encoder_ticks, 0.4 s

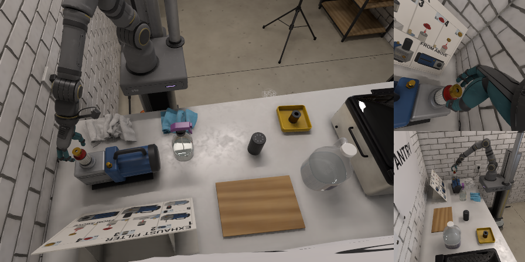R joints 39 17 14 111 -25 18 28, 491 -214 228, 0 0 -100, 84 -54 0, 46, tips 12 10 104, 18 69 106, 2 68 105. Torso joints 594. Base. Camera 882 143 923, -51 6 -86, 14 99 -2
2490,2239,2204,3306,1764,2249,2362,46,12,10,104,18,69,106,2,68,105,594,0,0,2048

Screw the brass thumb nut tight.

2784,2301,2484,3282,1940,2258,1934,41,13,12,104,18,67,106,3,66,105,594,0,0,2048
